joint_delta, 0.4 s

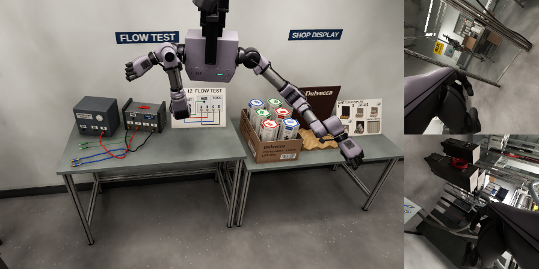R joints 46 -15 135 -82 -105 -93, 302 -397 644, -33 -88 -35, 94 -25 -24, 13, tips 16 27 109, 23 66 110, 5 43 74, -11 40 66, -27 38 60. L joints 7 53 79 16 -44 12, 509 723 320, 9 49 -87, -96 -20 -21, 13, tips 15 -27 109, 23 -66 109, 5 -43 75, -11 -40 66, -27 -38 59. Torso joints 687. Base. Camera 1534 36 1191, -81 -4 -59, -7 100 3

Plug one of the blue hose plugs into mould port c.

R500500500500500500499t500500500i500500500m500500500r500500500l500500500 L500500500500500500499t500500500i500500500m500501500r500500500l500500500 B501505479
